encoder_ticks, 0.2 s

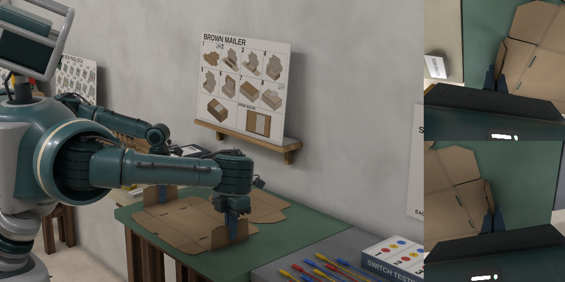R joints 83 39 -99 93 84 -76 58, 486 -179 33, 1 1 -100, -5 -100 -1, 2. L joints 81 36 -99 87 83 -76 50, 499 176 21, 0 -1 -100, -4 -100 1, 2. Torso joints 374. Base. Camera -481 -1338 768, 59 75 -30, 78 -62 -2
2987,2492,921,3101,2999,1186,2703,2,2969,2460,926,3043,2998,1189,2620,2,374,0,0,2048

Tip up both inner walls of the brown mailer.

2998,2433,888,3091,2962,1129,2750,0,2991,2418,890,3051,2966,1136,2686,0,373,0,0,2048
